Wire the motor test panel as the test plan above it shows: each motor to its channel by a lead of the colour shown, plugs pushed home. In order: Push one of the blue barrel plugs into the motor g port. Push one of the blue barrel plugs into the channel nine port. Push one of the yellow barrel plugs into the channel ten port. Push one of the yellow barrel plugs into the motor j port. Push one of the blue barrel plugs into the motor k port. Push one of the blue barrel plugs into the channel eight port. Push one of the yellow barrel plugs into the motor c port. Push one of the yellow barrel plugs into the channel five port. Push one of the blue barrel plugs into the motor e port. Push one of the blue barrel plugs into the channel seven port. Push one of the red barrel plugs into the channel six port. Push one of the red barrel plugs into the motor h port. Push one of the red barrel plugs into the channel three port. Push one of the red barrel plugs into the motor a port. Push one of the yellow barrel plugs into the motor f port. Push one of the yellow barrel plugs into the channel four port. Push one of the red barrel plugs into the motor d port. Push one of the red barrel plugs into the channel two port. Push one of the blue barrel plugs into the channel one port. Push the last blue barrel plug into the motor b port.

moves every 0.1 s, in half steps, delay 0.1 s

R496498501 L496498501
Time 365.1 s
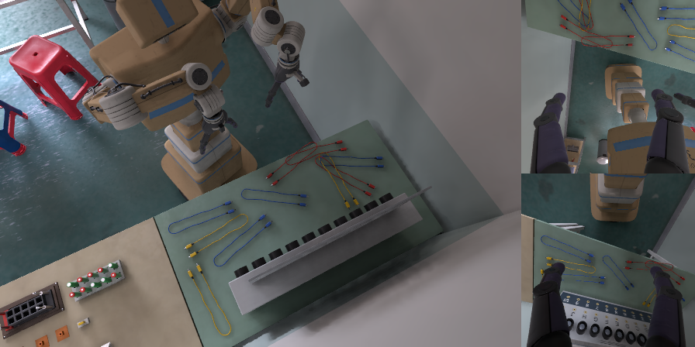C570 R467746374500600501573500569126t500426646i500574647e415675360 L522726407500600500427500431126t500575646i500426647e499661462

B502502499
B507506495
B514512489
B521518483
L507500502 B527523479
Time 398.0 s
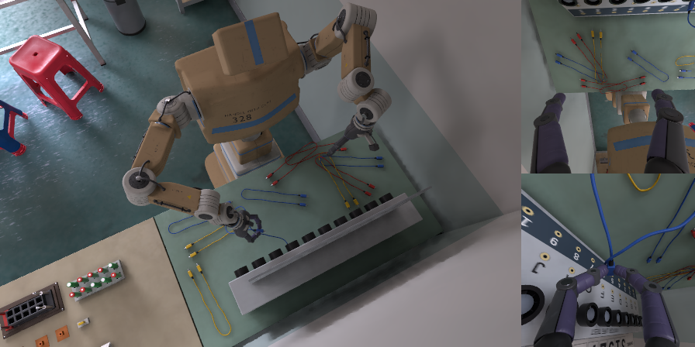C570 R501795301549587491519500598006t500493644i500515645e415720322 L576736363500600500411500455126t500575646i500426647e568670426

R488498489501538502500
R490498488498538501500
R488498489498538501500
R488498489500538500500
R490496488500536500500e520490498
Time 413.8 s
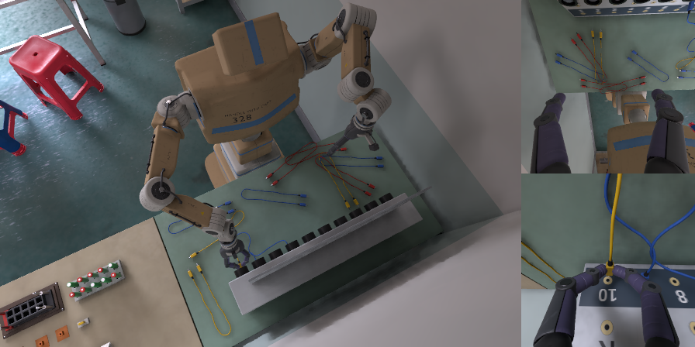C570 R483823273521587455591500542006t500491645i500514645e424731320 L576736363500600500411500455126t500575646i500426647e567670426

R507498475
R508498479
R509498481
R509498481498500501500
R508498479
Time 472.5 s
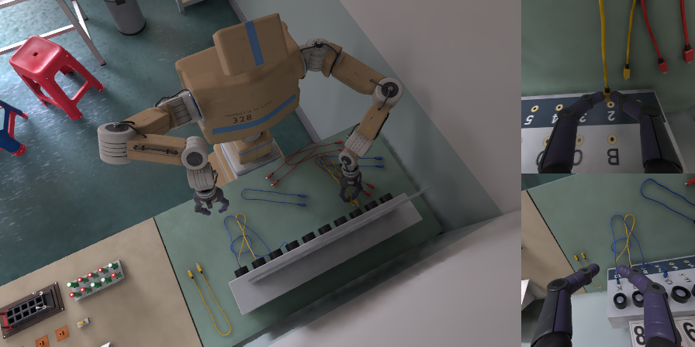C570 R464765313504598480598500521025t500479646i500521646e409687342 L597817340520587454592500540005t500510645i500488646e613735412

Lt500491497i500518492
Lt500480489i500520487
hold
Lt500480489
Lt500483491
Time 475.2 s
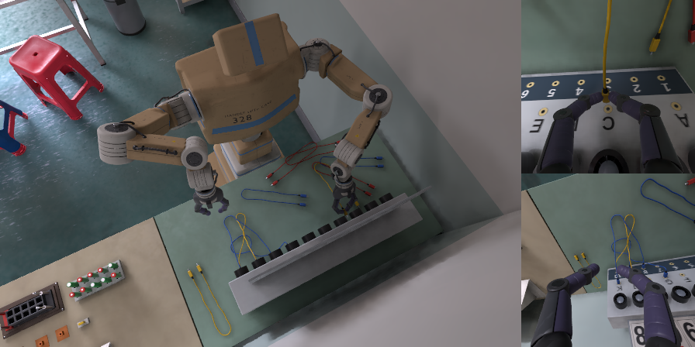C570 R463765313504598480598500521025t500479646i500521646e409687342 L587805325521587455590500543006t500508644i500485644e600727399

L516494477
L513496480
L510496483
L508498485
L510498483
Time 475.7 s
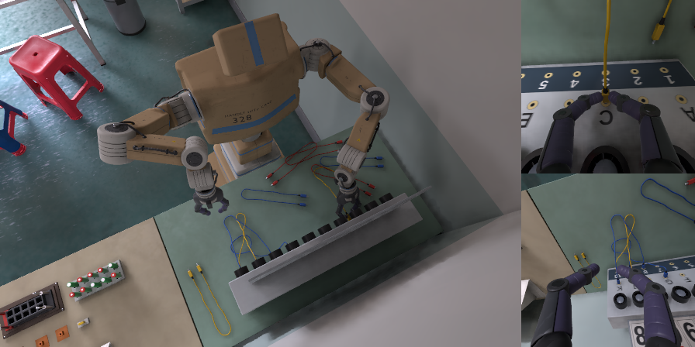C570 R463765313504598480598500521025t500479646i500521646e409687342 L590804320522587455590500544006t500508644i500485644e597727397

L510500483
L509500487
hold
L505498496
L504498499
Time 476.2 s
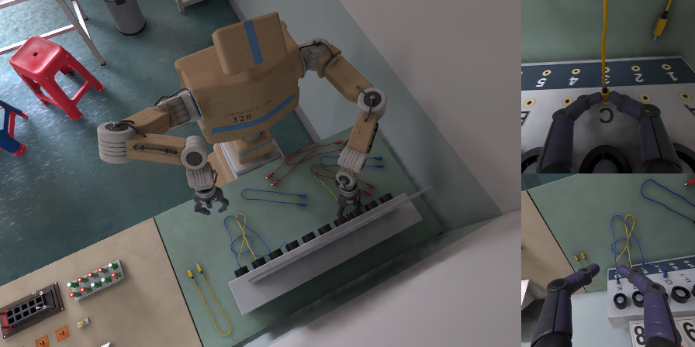C570 R463765313504598480598500521025t500479646i500521646e409687341 L591804318522587455590500544006t500508644i500485643e596728396

L504498499
hold
L504498499
hold
Lt500488494i500518492
Lt500496498i500506498
Lt500501500i500499500
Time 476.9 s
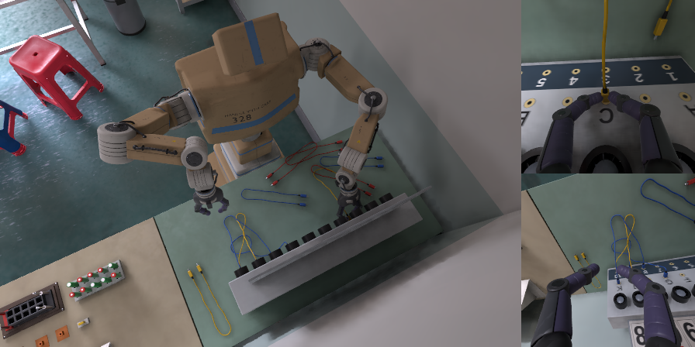C570 R463765313504598480598500521025t500479646i500521646e409687341 L591804318522586455590500544006t500508644i500485643e596728396

Lt500503500i500497500
Lt500503500
hold
hold
hold
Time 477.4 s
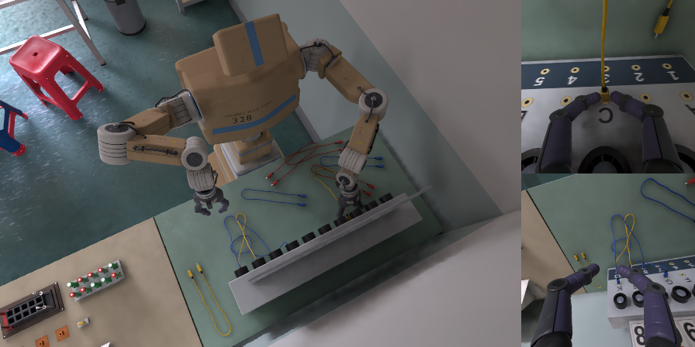C570 R463765313504598480598500521025t500479646i500521646e409687342 L592805317522586455590500544013t500511644i500482644e596728396

L497496505
L494484514
L487468529t500505501i500500501
L480456547t500507501i500500502
L477452563t500508501e522466525
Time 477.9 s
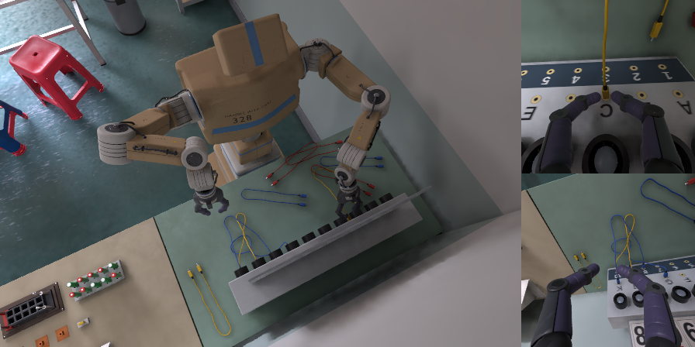C570 R463765313504598480598500521025t500479646i500521646e409687342 L590800321523586454590500544016t500514644i500481644e598726398

L480458576t500505501i500499502e528464533
L493468585t500503501e530460539
L513480590i500499501e536454552
L530492589e540462559
L537496585i500499500e546482564
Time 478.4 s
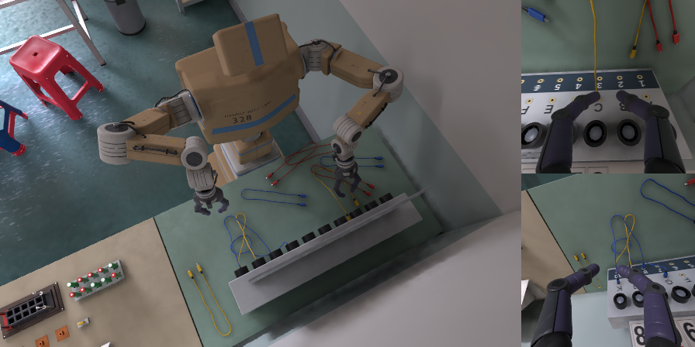C570 R463765313504598480598500521025t500479646i500521646e409688342 L588792342523586454590500544024t500520646i500480646e606715408

L539496578e546496564
L534494561e536502554
L525492543e524498541
L511494524
L503496510
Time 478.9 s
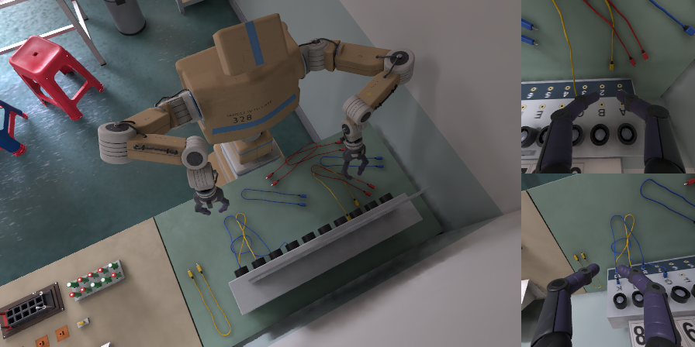C570 R464765313504598480598500521025t500479646i500521646e409688342 L596791358522586454590500544025t500521646i500479646e616713424

L499498502500500500500
hold
hold
B500500499
B499494493
B496482481
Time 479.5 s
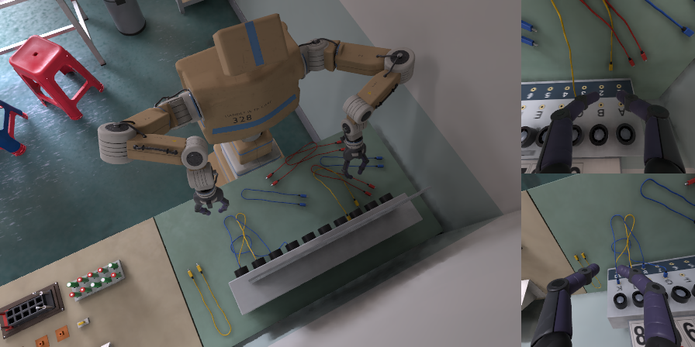C570 R463765313504598480598500520025t500479646i500521646e409688342 L596791358522586454590500544025t500521646i500479646e616713425

B492470468
B488459457
B486451448
B485447443
B484446442
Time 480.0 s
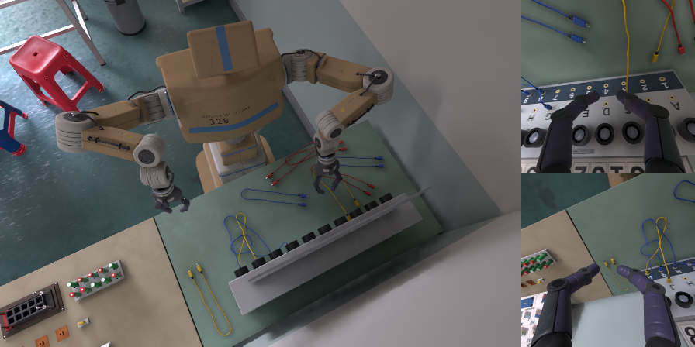C570 R425765315502598480600500506025t500479646i500521646e379688350 L563791339515586451595500530025t500521646i500479646e596712405

B484446443
B486452449
B489460457
B492470469
B495482481
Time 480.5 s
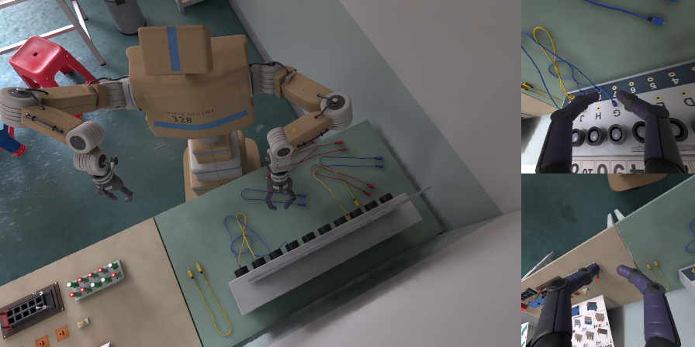C570 R379765325498598480599499487025t500479646i500521646e340688368 L519791323506586449599500512025t500521646i500479646e563713381

hold
hold
hold
hold
hold
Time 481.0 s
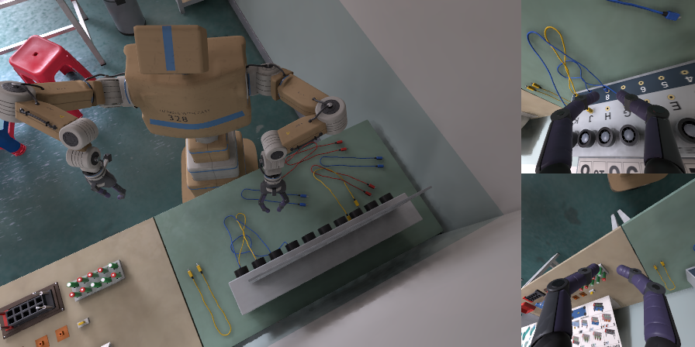C570 R375765327497598480599500485025t500479646i500521646e334688372 L515792322505586449599500510025t500521646i500479646e557713378

hold
hold
hold
hold
hold
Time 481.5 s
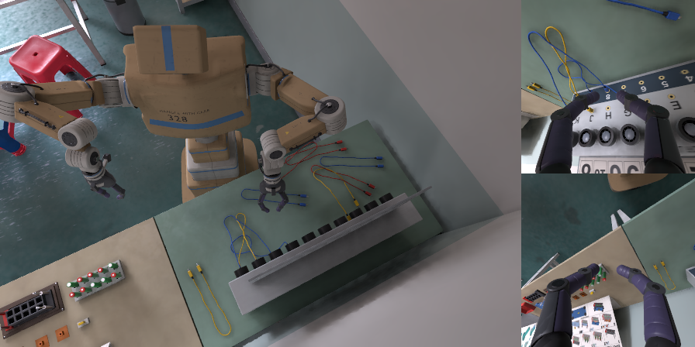C570 R375765327497598480599500485025t500479646i500521646e334688372 L515791322505586449599500510025t500521646i500479646e557713378

L521500508500498500500
L548502513500496500500
L576504520500492500500
L594506523500490500500
L603506526500490500500
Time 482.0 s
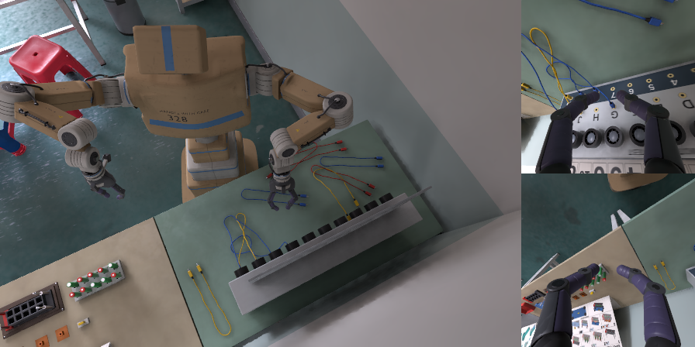C570 R375765327497598480599500485025t500479646i500521646e334688372 L527792325507586450599500514025t500521646i500479646e564715384

L604506528500490500500
L606504528499490498500e549528582
L604504528499490498500
L603500526500490500500
L605498526502488499500
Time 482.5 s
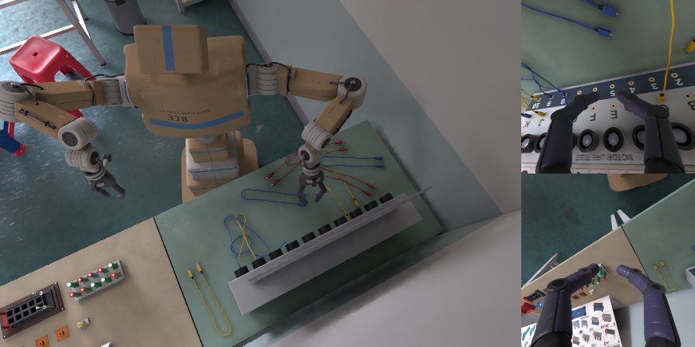C570 R375765327497598480599500485025t500479646i500521646e334688372 L555795333511586450597501523025t500521646i500479646e578724406

L603498524501488498500
L598502522499490498500
L600506523499490498500
L601508525499490498500
L602512529499488498500
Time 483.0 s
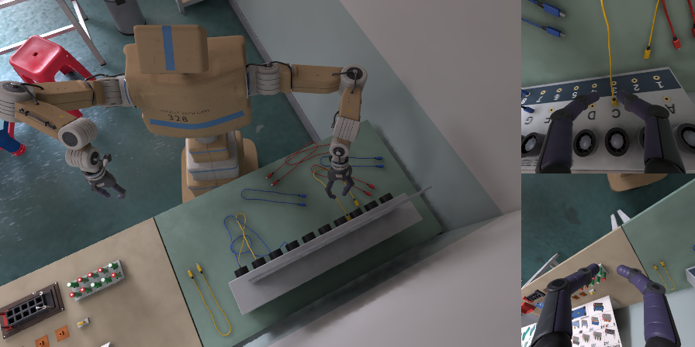C570 R375765327497598480599500485025t500479646i500521646e334688372 L583796339515587452595500531025t500521646i500479646e582732423

L598518528500490500500
L587536521500492500500
L567554510499492498500
L541568499
L519572493
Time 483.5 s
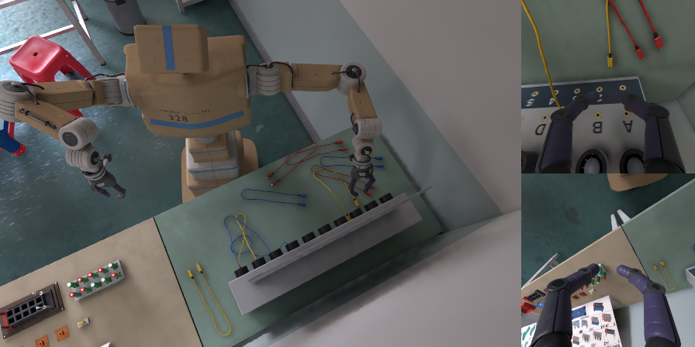C570 R375765327497598480599500485025t500479646i500521646e334688372 L606806344519587454592501539025t500521646i500479646e583736429

L504568493
L496552493
L493526496
L494508500
L496498501
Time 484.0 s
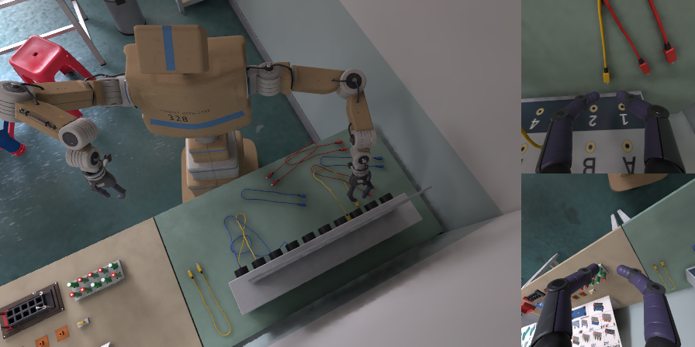C570 R375765327497598480599500485025t500479646i500521646e334688372 L608820342519587454592500539025t500521646i500479646e583737424

hold
hold
hold
L496494501
L494494500
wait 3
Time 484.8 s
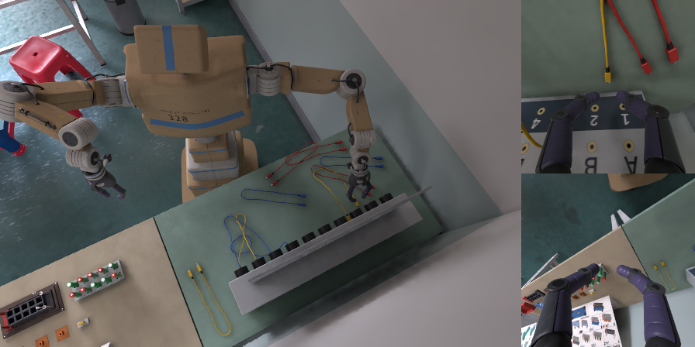C570 R375765327497598480599500485025t500479646i500521646e334688372 L607820342519586454592500539025t500521646i500479646e582737424

L499510502
L499526502
L498534501
L501534502
L501530504
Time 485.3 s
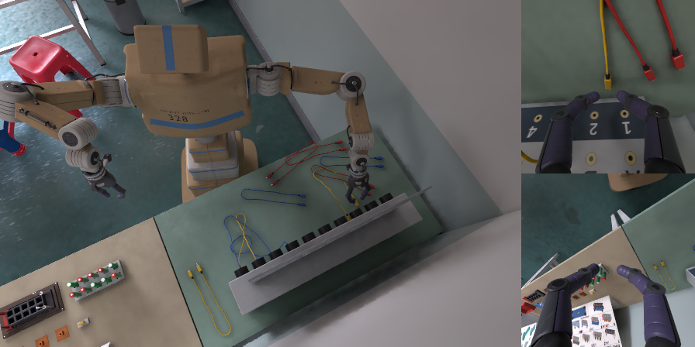C570 R375765327497598480599500485025t500479646i500521646e334688372 L607826342519587454592500539025t500521646i500479646e582738422

L501524502
L499512502
hold
hold
Lt500495500i500505500
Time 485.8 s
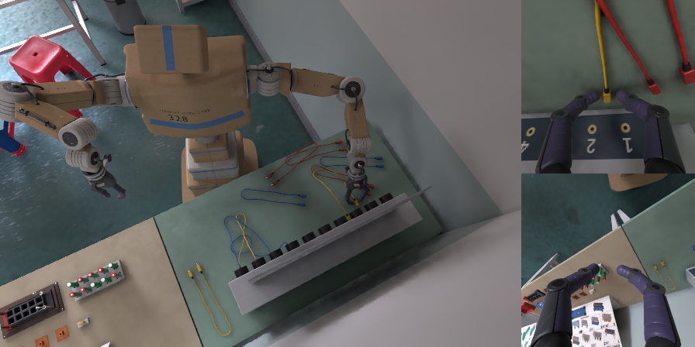C570 R375765327497598480599500485025t500479646i500521646e334688372 L608831342519587454592500539025t500521646i500479646e582739420

hold
Lt500495500
Lt500495500i500505500
Lt500495500i500505500
Lt500495500
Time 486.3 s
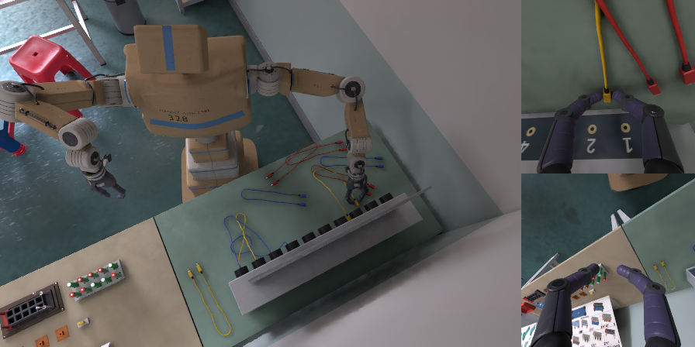C570 R375765327497598480599500485025t500479646i500521646e334688372 L608831342519587454592500539012t500514646i500485647e582739420

Lt500498500i500501500
Lt500490495i500515493
Lt500481489i500530483
Lt500473484i500539474
Lt500475485i500538475
hold
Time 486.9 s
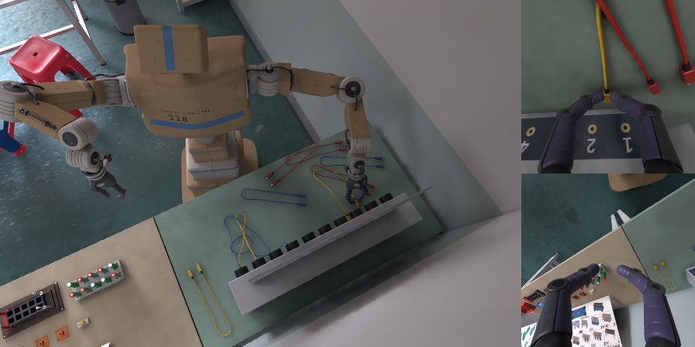C570 R375765327497598480599500485025t500479646i500521646e334688372 L608831342519587454592500539005t500510645i500488646e582739420

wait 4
L497494503
hold
L499492502
L498482501
L498468501
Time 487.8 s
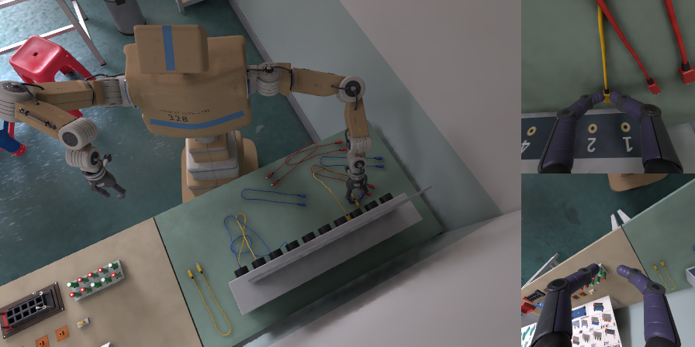C570 R375765327497598480599500485025t500479646i500521646e334688372 L607831342519586454592500539005t500510645i500488646e582739420

L496452501
L496440499
L496446499
L498462499
L498476501
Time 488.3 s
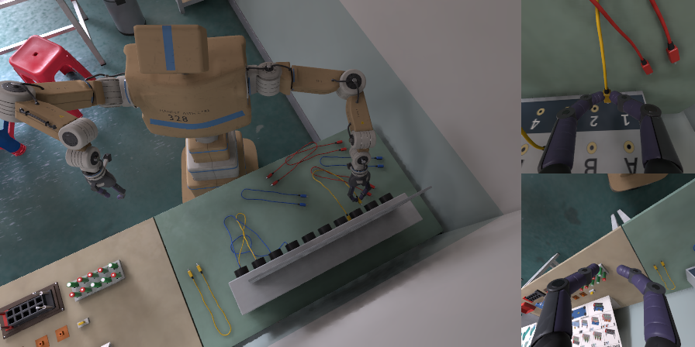C570 R375765327497598480599500485025t500479646i500521646e334688372 L607820342519586453592500539005t500510645i500488646e583738424

hold
hold
hold
hold
hold
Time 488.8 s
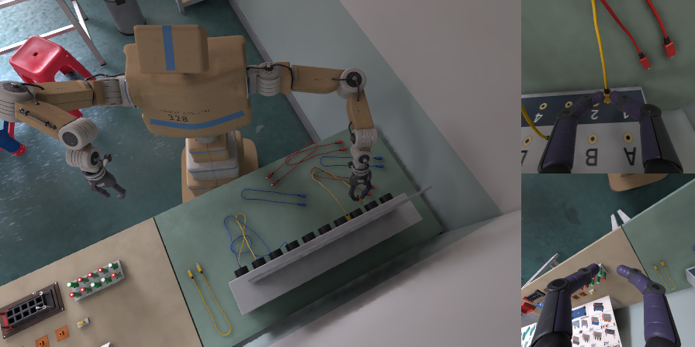C570 R375765327497598480599500485025t500479646i500521646e334688372 L607817341519586454592500539005t500510645i500488646e583737425

hold
L499498502
hold
hold
hold
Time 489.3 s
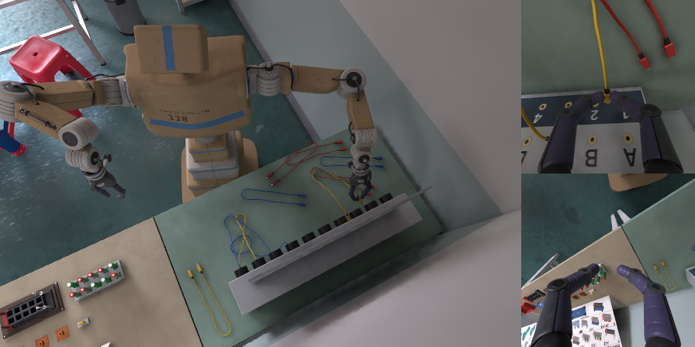C570 R375765327497598480599500485025t500479646i500521646e334688372 L607817342519587454592500539005t500510645i500488646e583737425

hold
Lt500482491i500519489
Lt500481490i500521487
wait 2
Lt500483491
Li500522488
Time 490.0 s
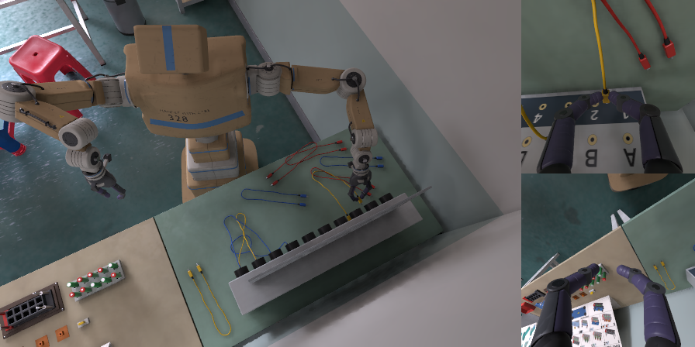C570 R375765327497598480599500485025t500479646i500521646e334688372 L607817341519586454592500539006t500508644i500485645e583737425

hold
hold
hold
L496472507
L493446512
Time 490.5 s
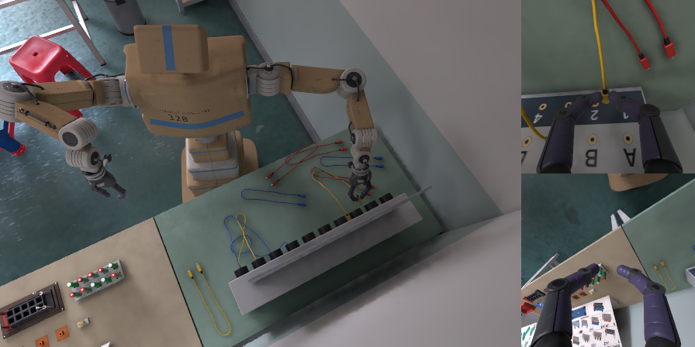C570 R375765327497598480599500485025t500479646i500521646e334688372 L607817342519587454592500539006t500507644i500485645e583737425

L488424516
L477412515502498499500
L452420501
L429442483
L408468468500498500500
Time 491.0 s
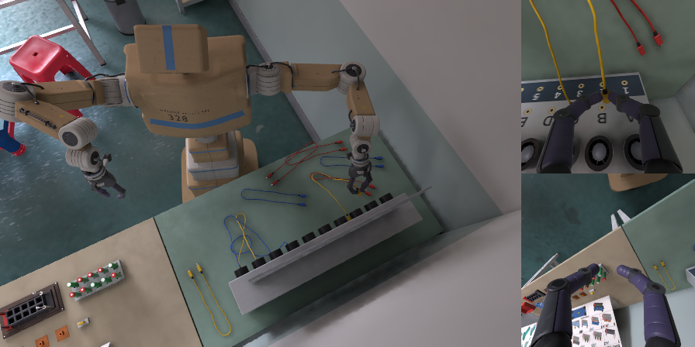C570 R375765327497598480599500485025t500479646i500521646e334688372 L600798343520586454592500540006t500507644i500485645e583736429

L400490462
L399496460501498502500e489472432
L402494464502498501500
L404494463500498500500
L403500461500498500500
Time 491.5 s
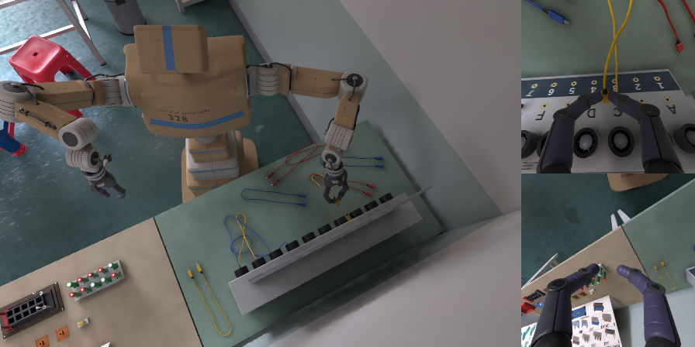C570 R375765327497598480599500485025t500479646i500521646e334688372 L575796333521587455591500542006t500507644i500485645e581730415

L411504459
L419512459501498502500
L443530460
L467546464e470508446
L489556468
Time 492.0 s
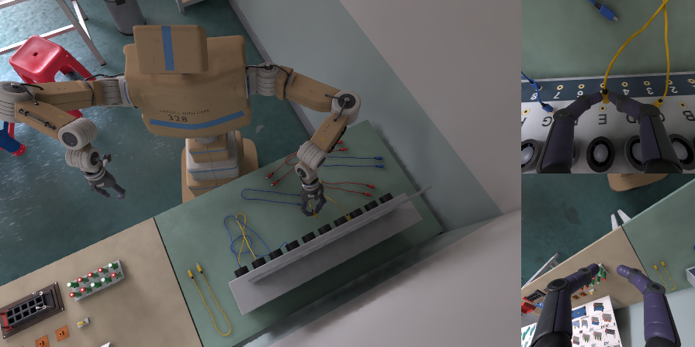C570 R375765327497598480599500485025t500479646i500521646e334688372 L555801321522587456590500544006t500507644i500485644e573726393

L504560470
L511566472
L514566475
L511556482
L509542487
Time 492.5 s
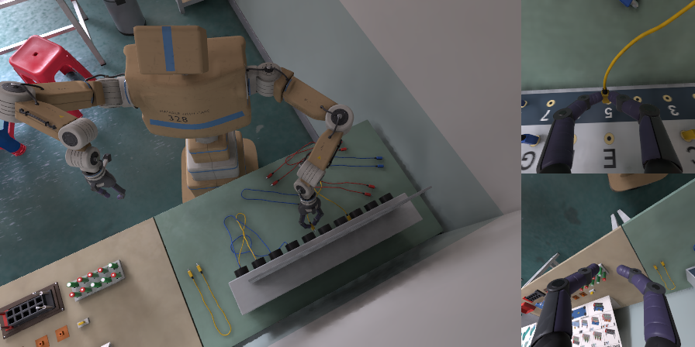C570 R375765327497598480599500485025t500479646i500521646e334688372 L556819313522587456590500544006t500507644i500485644e569734385

L505522494
hold
hold
L501496502
L502496499
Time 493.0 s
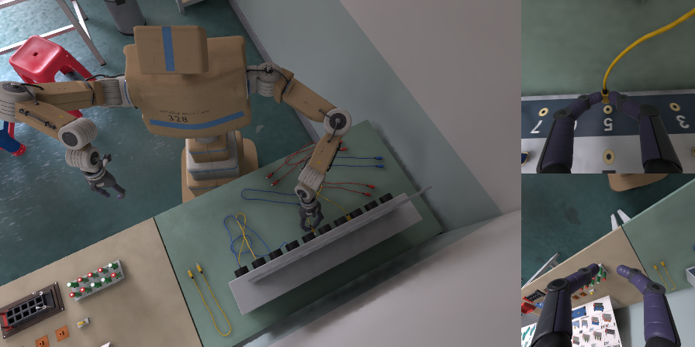C570 R375765327497598480599500485025t500479646i500521646e334688372 L557823311521587455590500543006t500507644i500485644e568737384

L507496488498498499500
L512496478
L512496476
L508496477
L508496479
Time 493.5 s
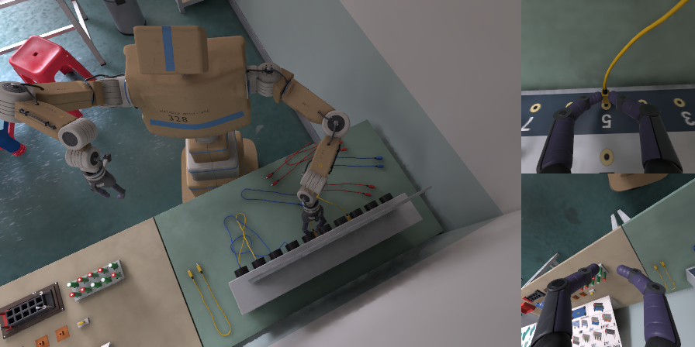C570 R375765327497598480599500485025t500479646i500521646e334688372 L560823306522586455590500544006t500507644i500485644e566738383

L510496483
L509498481
L508500479498498499500
hold
hold
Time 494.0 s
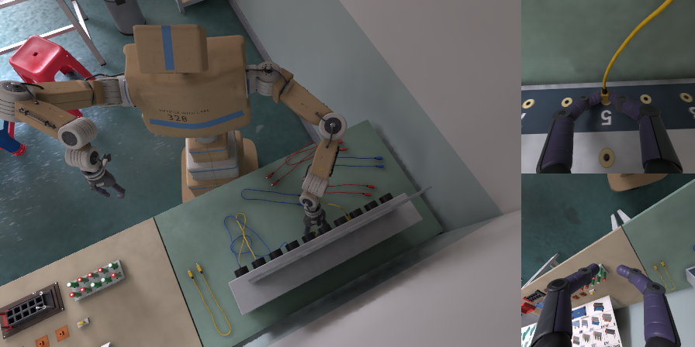C570 R375765327497598480599500485025t500479646i500521646e334688372 L562824303523586455590500544005t500507644i500485644e564738380

L500498500
L499498502
hold
hold
hold
Lt500492496i500512495
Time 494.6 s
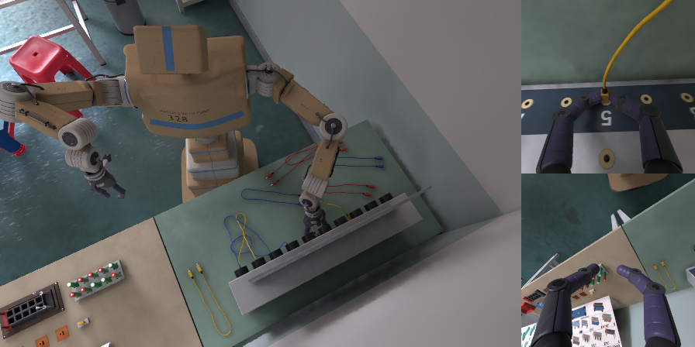C570 R375765327497598480599500485025t500479646i500521646e334688372 L562824303523586454590500544006t500507644i500485644e564738380

Lt500500499i500501500
Lt500502500i500498500
Lt500502500i500498500
hold
Li500499500
L495496510
L489496520i500502500
